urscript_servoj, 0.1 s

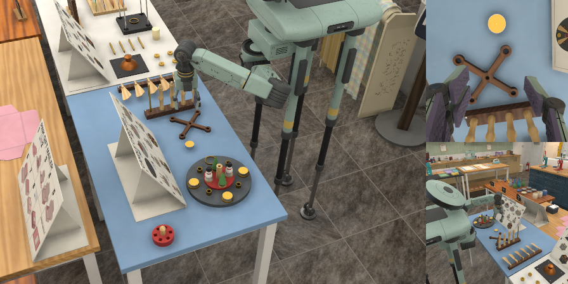R joints -80 108 63 112 62 107 60, 591 128 175, 0 -1 -100, 98 -19 0, 65. Torso joints 617. Base. Camera 1093 1553 1430, -29 -66 -70, -93 38 2
servoj([-1.4017, 1.8823, 1.0934, 1.9614, 1.0747, 1.8608, 1.0477])
rq_move(117)
set_torso([0.617])
set_base([0.000, 0.000, 0.0000])

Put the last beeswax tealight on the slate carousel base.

servoj([-1.4669, 1.8855, 1.1726, 1.9655, 1.1185, 1.7900, 1.0927])
